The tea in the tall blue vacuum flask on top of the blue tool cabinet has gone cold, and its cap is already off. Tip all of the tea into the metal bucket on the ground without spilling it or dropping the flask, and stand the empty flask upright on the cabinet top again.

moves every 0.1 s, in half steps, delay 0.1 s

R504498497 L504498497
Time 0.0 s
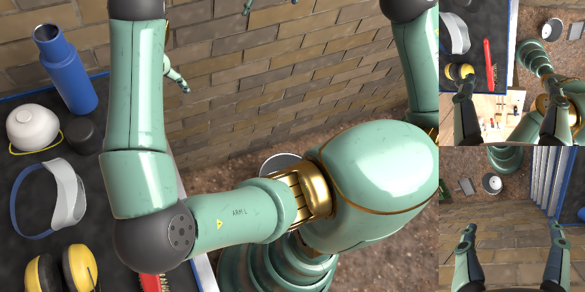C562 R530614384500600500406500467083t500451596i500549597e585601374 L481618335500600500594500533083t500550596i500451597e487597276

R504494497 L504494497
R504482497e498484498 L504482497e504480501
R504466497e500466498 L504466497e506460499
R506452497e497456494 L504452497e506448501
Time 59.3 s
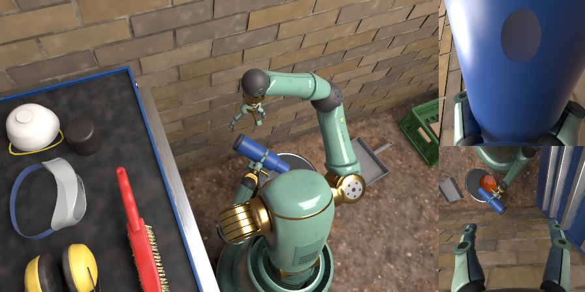C562 R530714384500600500406500467083t500450596i500549597e584701394 L564841421547500588471595515056t500539592i500473596e522812331

L504494499503502504500
L504492499503502506500
L506492499503502508500
L508492499504502510500
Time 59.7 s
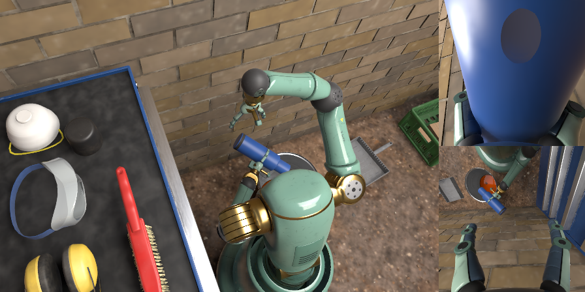C562 R530714384500600500406500467083t500450596i500549597e584701394 L565840422548500587469593517056t500539592i500473596e522812332

L510490496506502511500
L510488496508502513500
L512488498508504513500
L514488498509506515500
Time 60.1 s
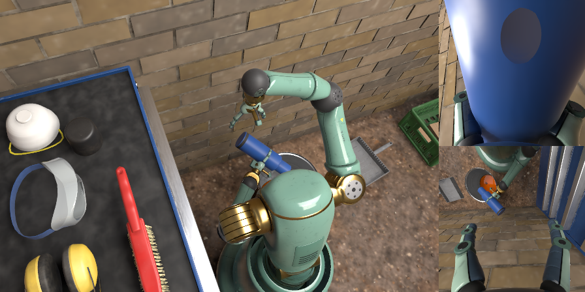C562 R530714384500600500406500467083t500450596i500549597e584701394 L567838421550500587462590522056t500539592i500473596e522812331

L518486497509506517500
L520484497509506519500
L521484494511508518500
L521486494511508518500
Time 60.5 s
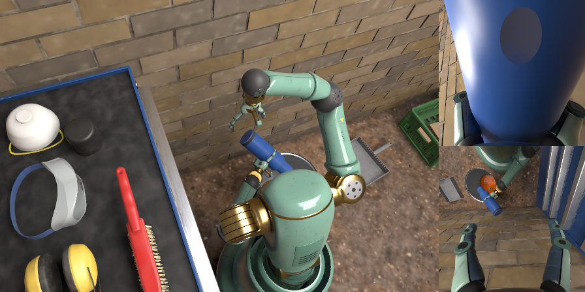C562 R530714384500600500406500467083t500450596i500549597e584701394 L571836421554500584452582530056t500539592i500473596e522812332

L523486494511508518500
L523486492513508518500
L523486492513508518500
L523486490513506518500
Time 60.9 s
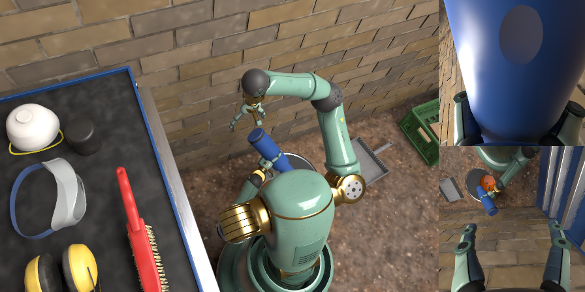C562 R530714384500600500406500467083t500450596i500549597e584701394 L576834419559500581444572541055t500539592i500473596e522812332

L521488490513506518500
L522490488513508516500
L522490488513508516500
L520490488513506516500
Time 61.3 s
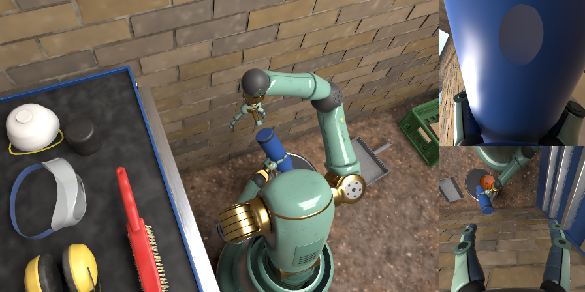C562 R530714384500600500406500467083t500450596i500549597e584701394 L581832417563500578438560550055t500539592i500473596e522812332

L518492489513506514500
L518494489510506512500
L516494489510506512500
L514494489510504510500
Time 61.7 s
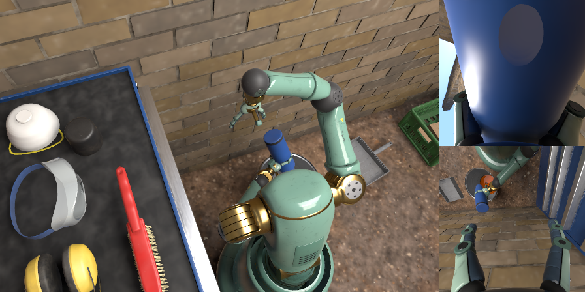C562 R530714384500600500406500467083t500450596i500549597e584701394 L585831415566500575435549558055t500539592i500473596e523812332

L511496492508504511500
L511496492508504509500
L509498492507504507500
L507498495505502505500
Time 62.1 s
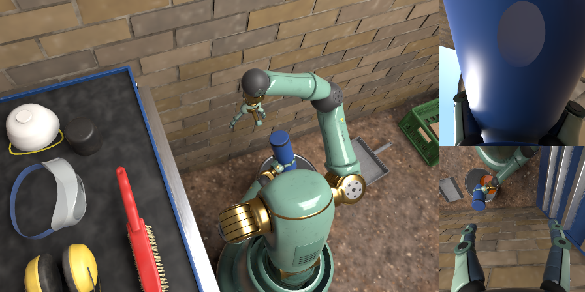C562 R530714384500600500406500467083t500450596i500549597e584701394 L587830413569500573434540563055t500539592i500472596e523812332

L504498497
L502496498500502502500
hold
L500498498500500502500
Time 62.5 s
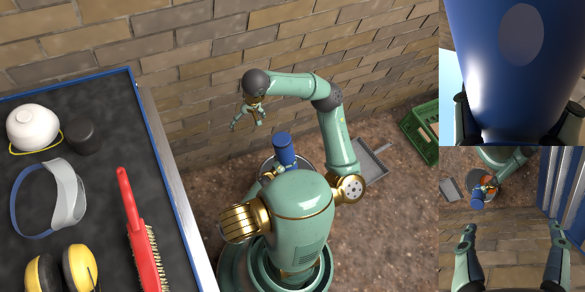C562 R530714384500600500406500467083t500450596i500549597e584701394 L588830412570500572434538564055t500539592i500473596e523812332

L502498498
hold
hold
hold
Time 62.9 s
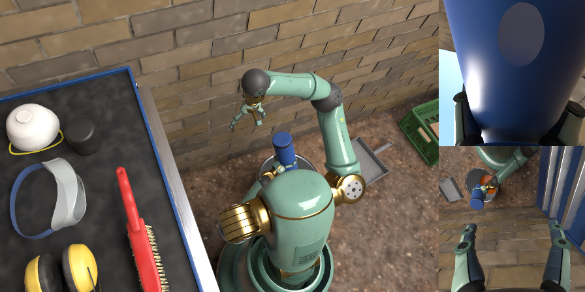C562 R530714384500600500406500467083t500450596i500549597e584701394 L588830412569501572433538564055t500539592i500472596e523812332

hold
hold
hold
hold
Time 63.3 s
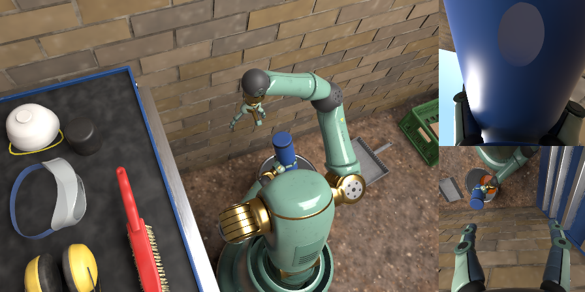C562 R530714384500600500406500467083t500450596i500549597e584701394 L588830412569500572433538564055t500539592i500472596e523812332

hold
hold
hold
hold
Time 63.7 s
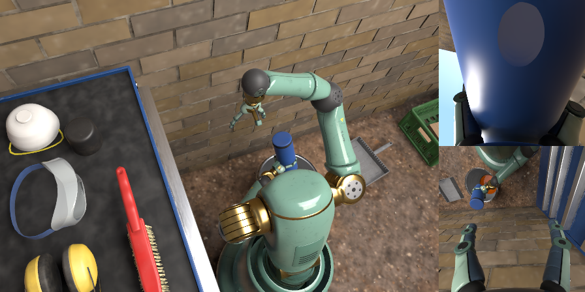C562 R530714384500600500406500467083t500450596i500549597e584701394 L588830412569500572433538564055t500539592i500472596e523812332

hold
L498498500500500498500
L496498499497498494500
L492496499492496491500
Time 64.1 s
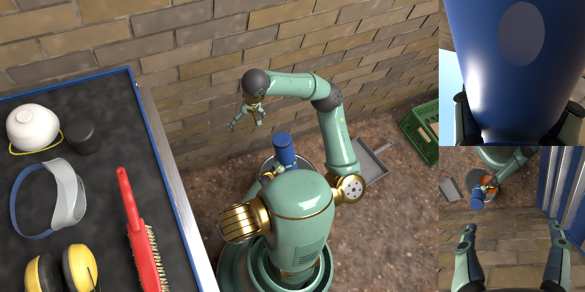C562 R530714384500600500406500467083t500450596i500549597e584701394 L588830412569500572434539564055t500539592i500473596e523812332

L490496502490496490500
L486498502488496488500
L484496503485496484500
L484496503482494481500
